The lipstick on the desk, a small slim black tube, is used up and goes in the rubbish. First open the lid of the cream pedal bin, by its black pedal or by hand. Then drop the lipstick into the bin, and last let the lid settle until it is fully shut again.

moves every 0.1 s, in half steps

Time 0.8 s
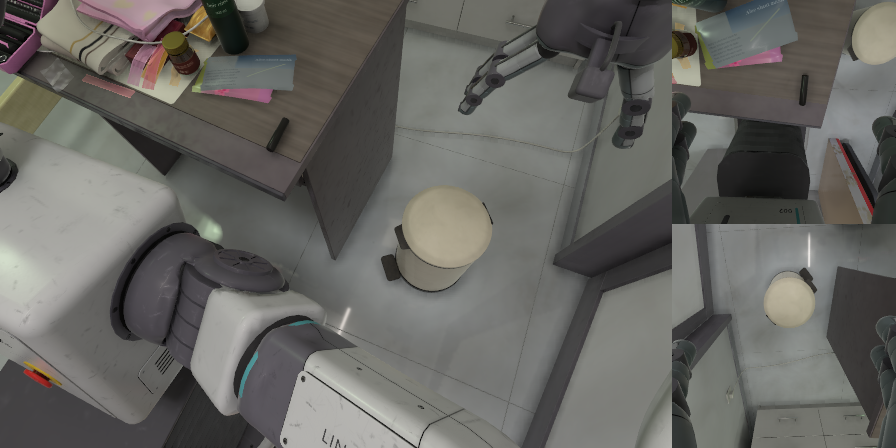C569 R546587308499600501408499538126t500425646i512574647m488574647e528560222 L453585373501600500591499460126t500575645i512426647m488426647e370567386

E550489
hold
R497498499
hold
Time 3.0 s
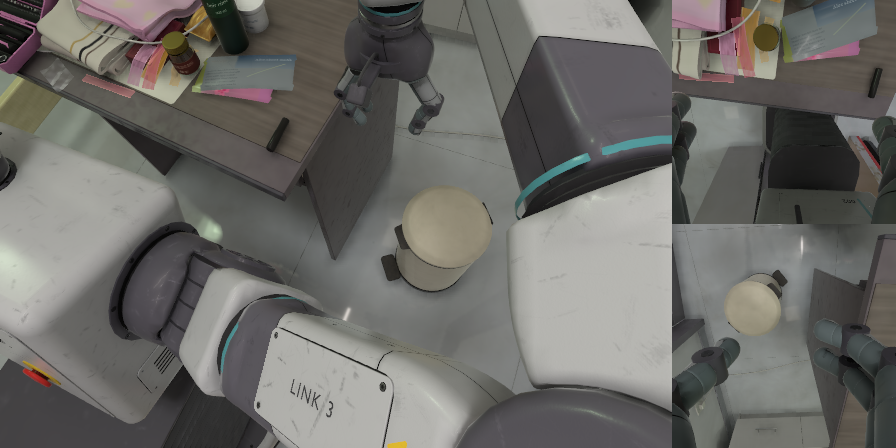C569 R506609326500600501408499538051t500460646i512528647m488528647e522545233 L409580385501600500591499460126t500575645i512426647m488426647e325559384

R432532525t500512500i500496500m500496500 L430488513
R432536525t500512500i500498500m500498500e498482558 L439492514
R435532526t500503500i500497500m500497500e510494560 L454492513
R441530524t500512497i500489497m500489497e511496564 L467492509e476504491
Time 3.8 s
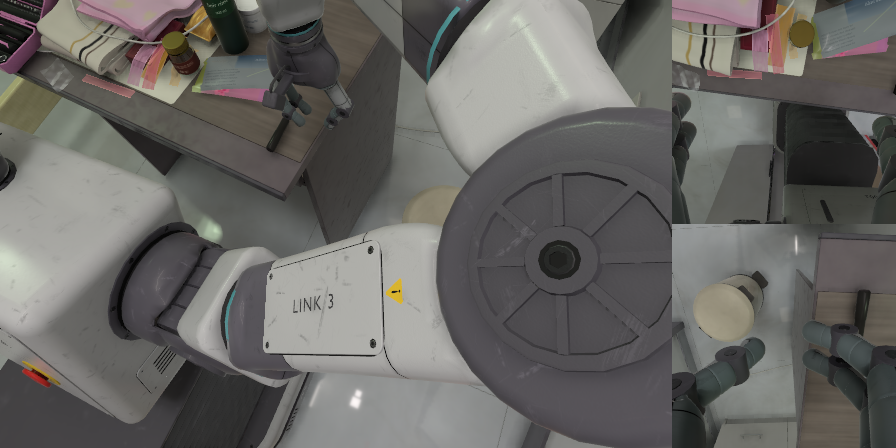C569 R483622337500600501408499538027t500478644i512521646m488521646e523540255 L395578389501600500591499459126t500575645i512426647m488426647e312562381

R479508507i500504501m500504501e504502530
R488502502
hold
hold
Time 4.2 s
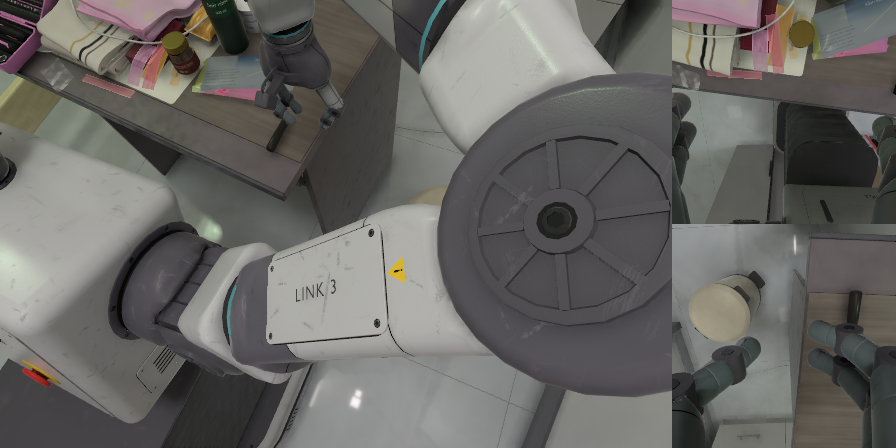C569 R480623338499600501408499538034t500474646i512525647m488525647e524540258 L395578389501600500591499460126t500575645i512426647m488426647e312562381

hold
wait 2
R501496497
R501494497 L499494496e501494497
hold
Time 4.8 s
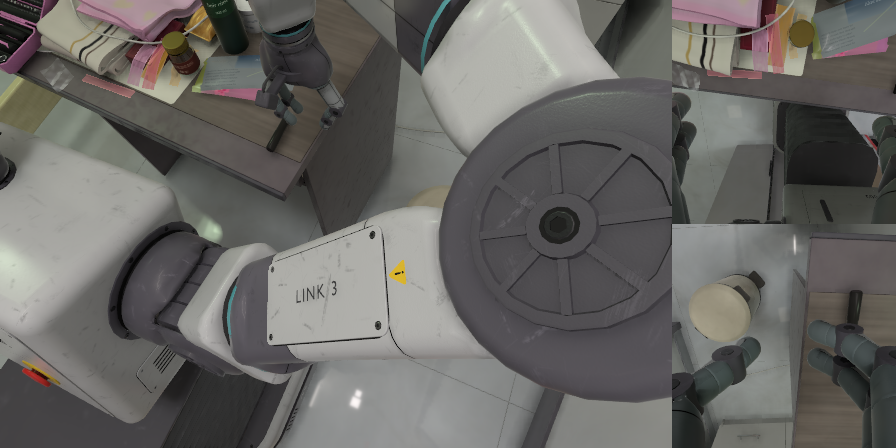C569 R480623338499600501408499538034t500474646i512525647m488525647e524540258 L395578389501600500591499459126t500575645i512426647m488426647e312562380

hold
hold
R499498498
R494500502 L499498498
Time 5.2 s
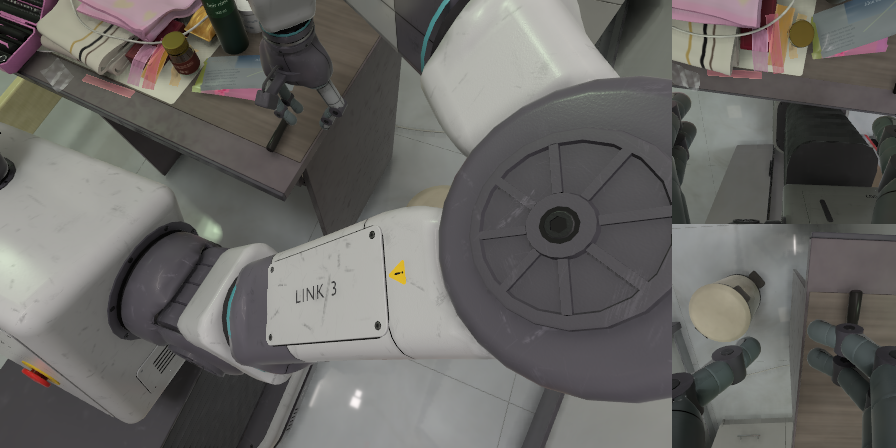C569 R480623338499600501408499538034t500474646i512525647m488525647e524540258 L395577389501600500591499460126t500575645i512426647m488426647e312561380

R487502506e501502527
R478508516e504504543
R468516525e502506561
R462522532e501508571
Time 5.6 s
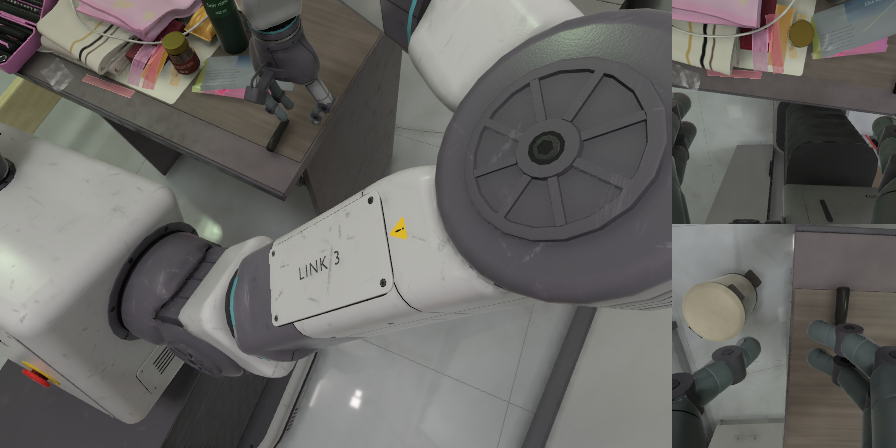C569 R475626343500600501408499538034t500474646i512525647m488525647e524540265 L395578389501600500591499460126t500575645i512426647m488426647e312561380

R460528532e505518578
R460530532e507526578
R464534531e507532576
R468538530e508536573
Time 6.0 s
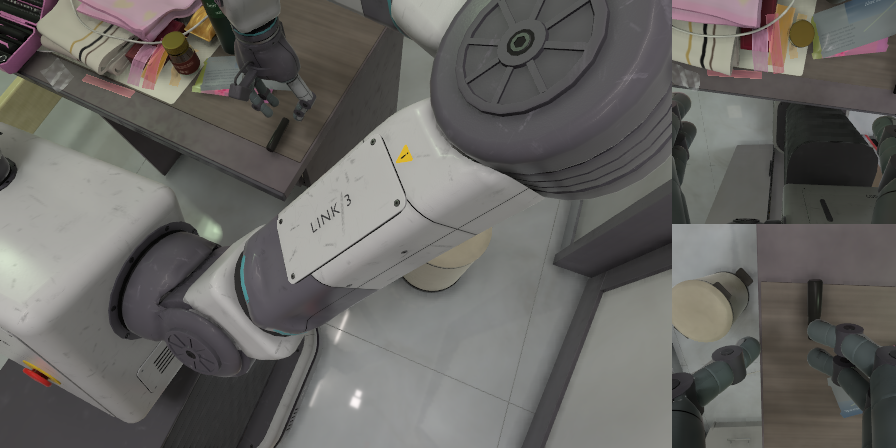C569 R467633350500600501408499538034t500474646i512525647m488525647e525545281 L395578389501600500591499460126t500575645i512426647m488426647e312562380

R471538527e502532567
R474540524e500532563
R477542520e502538556
R482538517e503536547
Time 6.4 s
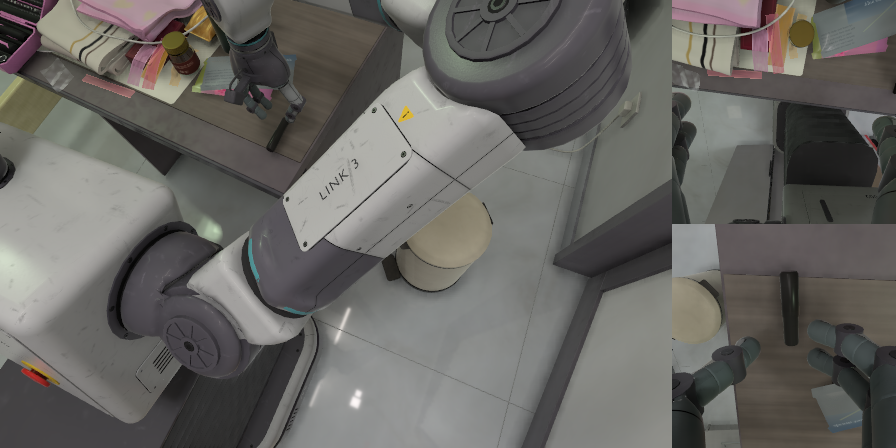C569 R461643356499600501408499538034t500474646i512525647m488525647e526551294 L394578388501600500591499459126t500575645i512426647m488426647e312561380

R489528510e503532535
R493514504
R497506499
hold
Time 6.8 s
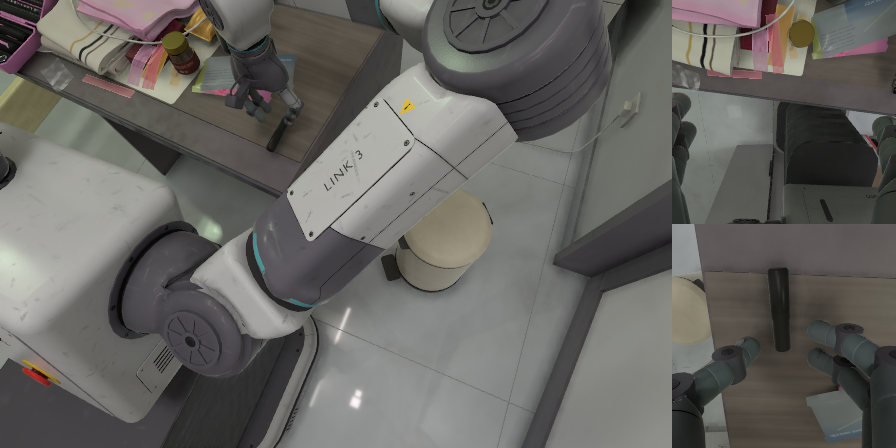C569 R460646357499600501408499538034t500474646i512525647m488525647e526555298 L395577389501600500591499460126t500575645i512426647m488426647e312561380

R501498497
hold
hold
R500504500
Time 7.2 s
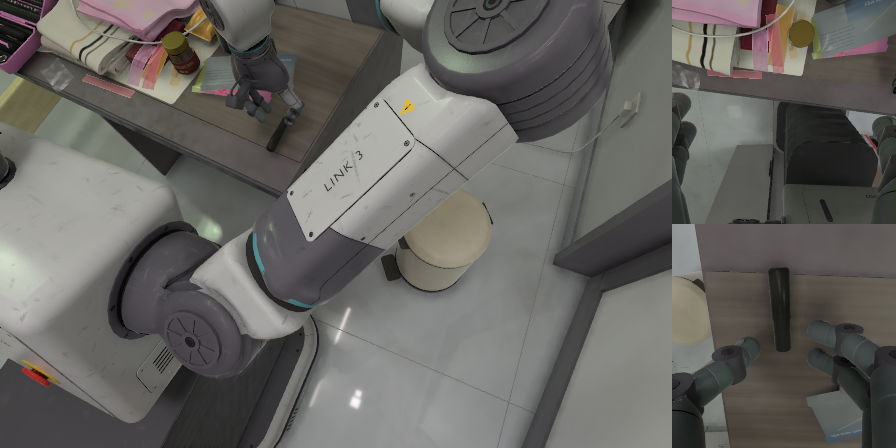C569 R460646357499600501408499538034t500474646i512525647m488525647e526555298 L395578389501600500591499460126t500575645i512426647m488426647e312561380

R500510500
R502516499e504520513
R502520499e510528516
R502524499e510530516
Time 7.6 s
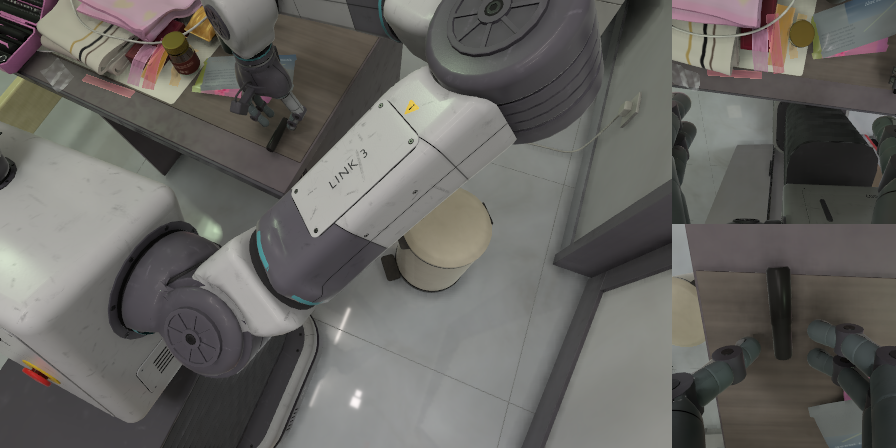C569 R461651357499600501408499538034t500474646i512525647m488525647e527558300 L395577389501600500591499460126t500575645i512426647m488426647e312561380

R502520499e507524515
R502518499
R501510502
hold
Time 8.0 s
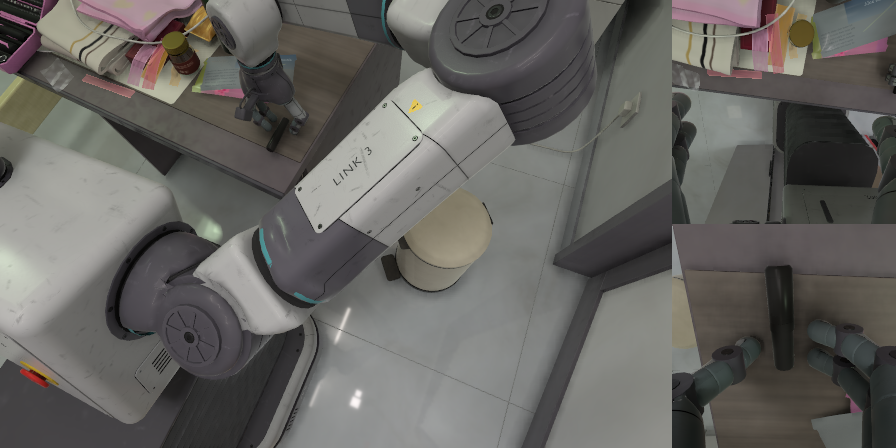C569 R461654358499600501408499538034t500474646i512525646m488525646e528561302 L394577388501600500591499460126t500575645i512426647m488426647e312561380

hold
hold
R501498497t500505500i500495500m500495500
R501496497
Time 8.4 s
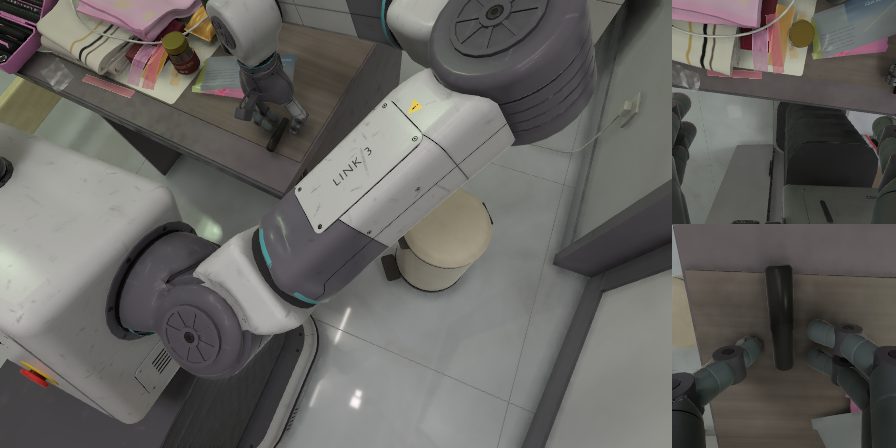C569 R461654358499600501408499538031t500476646i512523647m488523647e528561302 L395578389501600500591499460126t500575645i512426647m488426647e312561380

Rt500505500
Rt500505500i500495500m500495500
Rt500505500i500495500m500495500
Rt500505500i500495500
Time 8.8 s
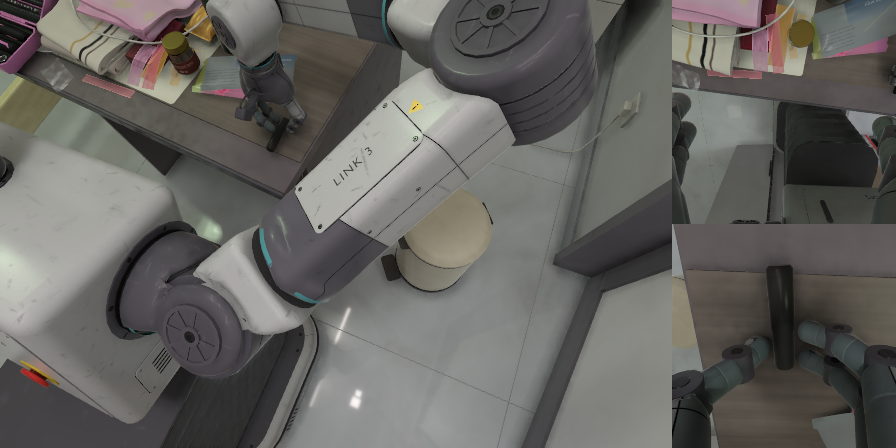C569 R461654358499600501408499538018t500482646i512517647m488517646e528561302 L395577389501600500591499460126t500575645i512426647m488426647e312561380

Rt500505500i500495500m500495500
Rt500505500i500495500m500495500
Rt500503500i500498500m500495500
Rt500503499i500498499m500499499
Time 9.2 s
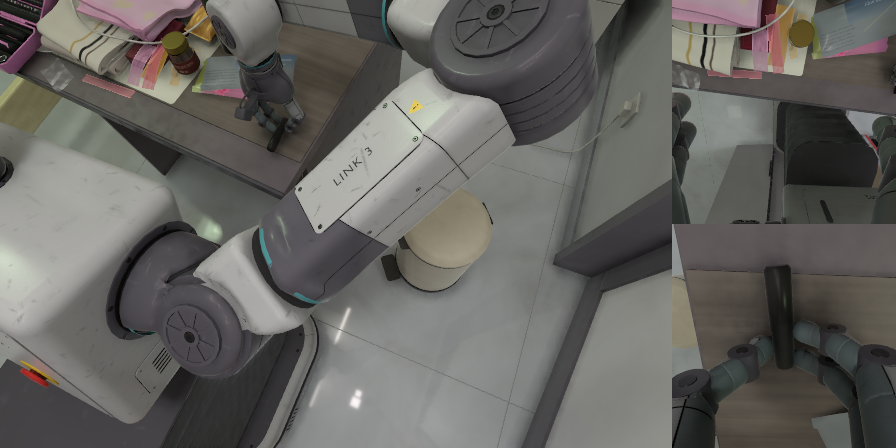C569 R461654358499600501408499538013t500484646i512515647m488514647e528561302 L395577389501600500591499460126t500575645i512426647m488426647e312561380

R499498498t500508497i500495498m500496498
Rt500512494i500491496m500492496
Rt500513494i500490496m500490496
Rt500513494i500489496m500490496
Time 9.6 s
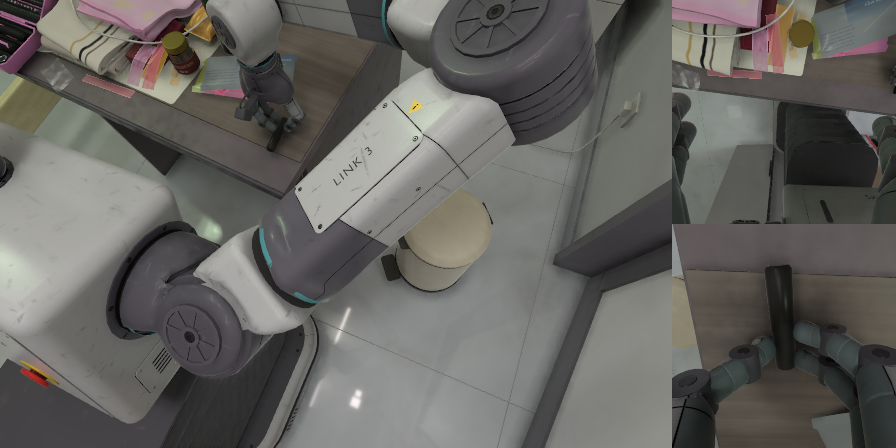C569 R461654358499600501408499538011t500486645i512514646m488514646e528561302 L395578389501600500591499460126t500575645i512426647m488426647e312561380

R499492498t500512495
R502486499
R502480499
R503476497
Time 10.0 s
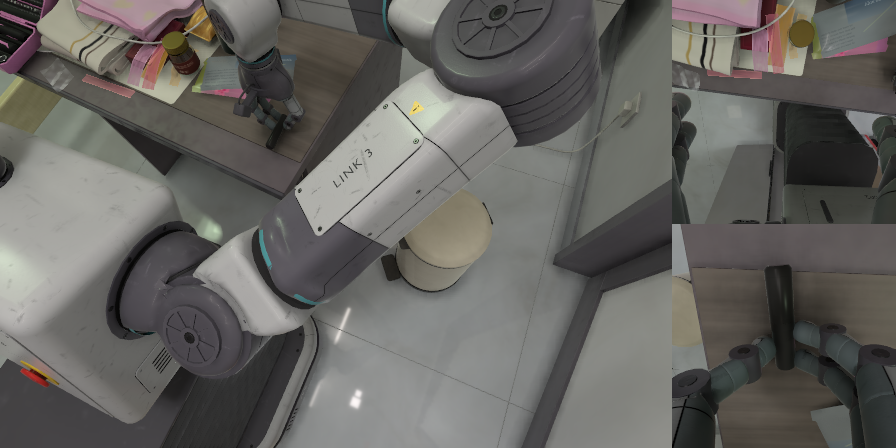C569 R461651358499600501408499538011t500486645i512514646m488514646e528560301 L395577389501600500591499460126t500575645i512426647m488426647e312561380

R503474497
R503474497e504502494
R501472497
R503474497
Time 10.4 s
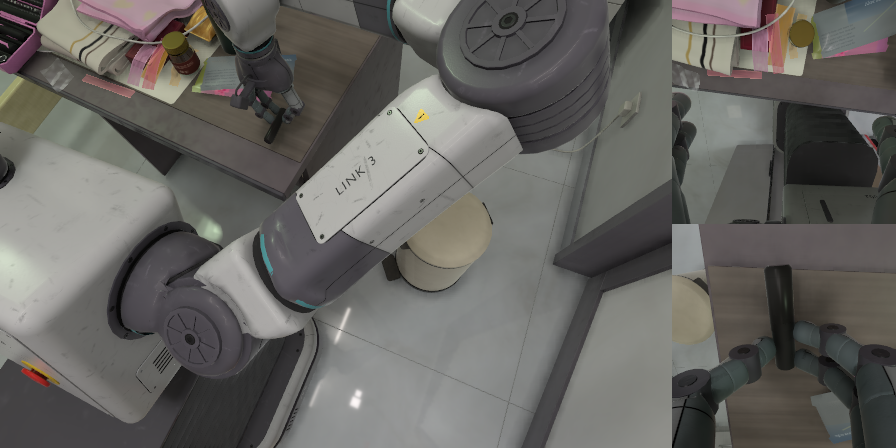C569 R462646358499600501408499538011t500486645i512514646m488514646e529559299 L395578389501600500591499460126t500575645i512426647m488426647e312561380

R501478497
R501484497
R501490497
hold
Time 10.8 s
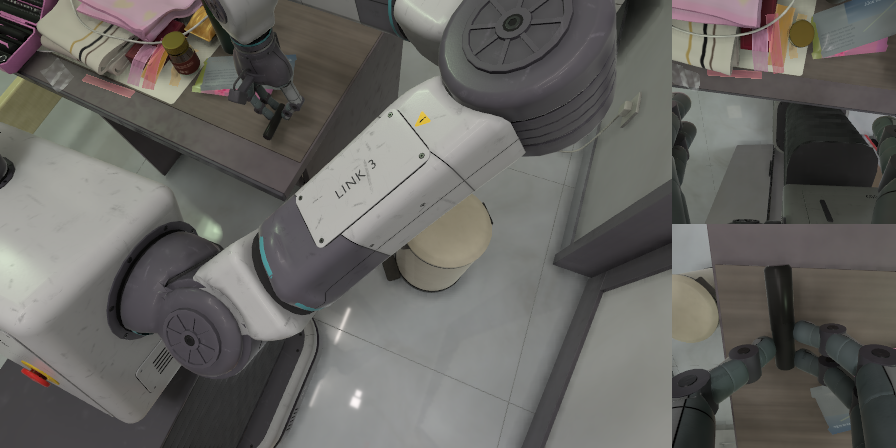C569 R462644357499600501408499538011t500486645i512514646m488514646e529558297 L395577389501600500591499460126t500575645i512426647m488426647e312561380

hold
E499500
E484503
E456510
E423517
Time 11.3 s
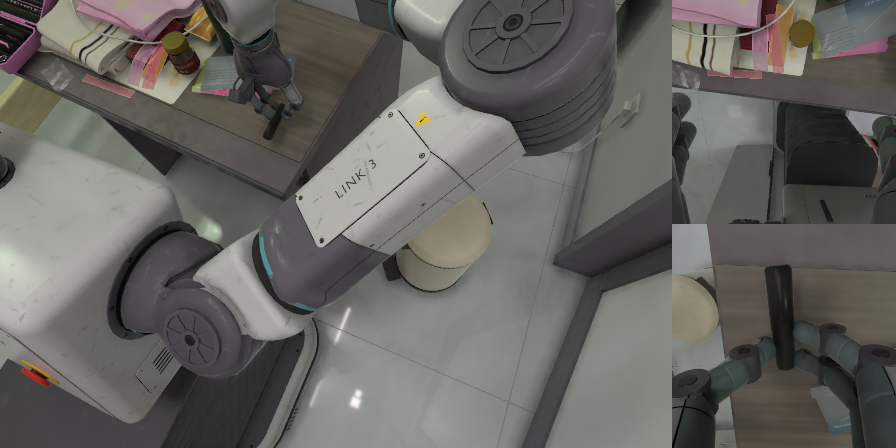C569 R462644357499600501408499538011t500486645i512514646m488514646e529558297 L395577389501600500591499460126t500575645i512426647m488426647e312561380

E397523
E388525
E398523
E425517
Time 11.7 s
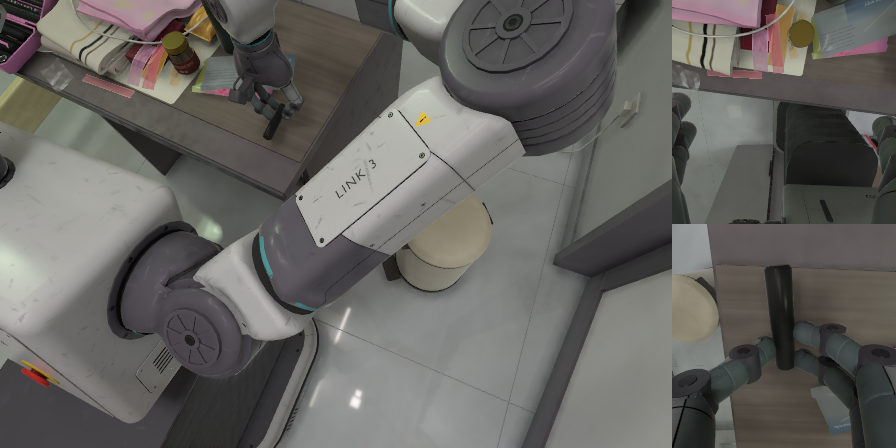C569 R462644357499600501408499538011t500486645i512514646m488514646e529558297 L395577389501600500591499460126t500575645i512426647m488426647e312561380

hold
hold
hold
hold
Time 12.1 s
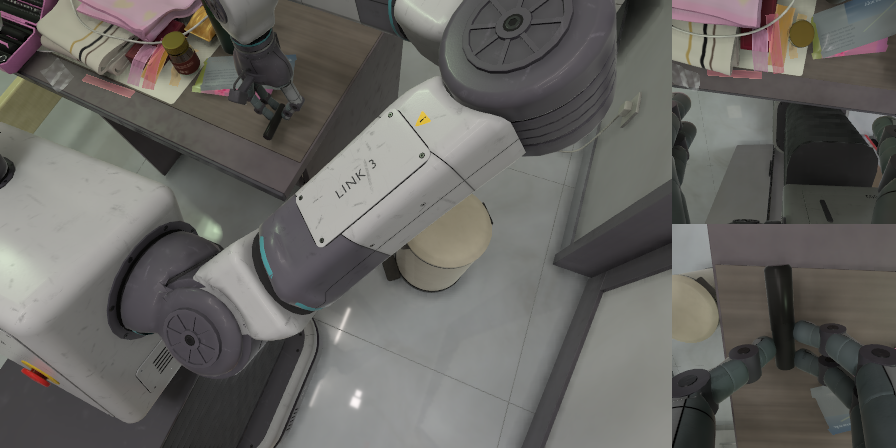C569 R462644357499600501408499538011t500486645i512514646m488514646e529558297 L395577389501600500591499460126t500575645i512426647m488426647e312561380

hold
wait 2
R511494495
R522490493503498499500
R534488489504498498500
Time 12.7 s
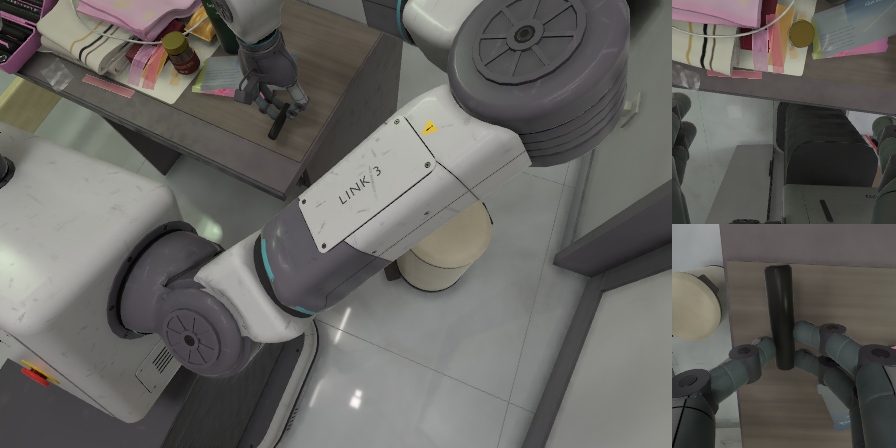C569 R465643357500600502407499537011t500486645i512514646m488514646e530558295 L395578389501600500591499460126t500575645i512426647m488426647e312561380

R545486487506496499500e527516460
R557486483507494497500
R565488479509494497500
R568490478509494497500
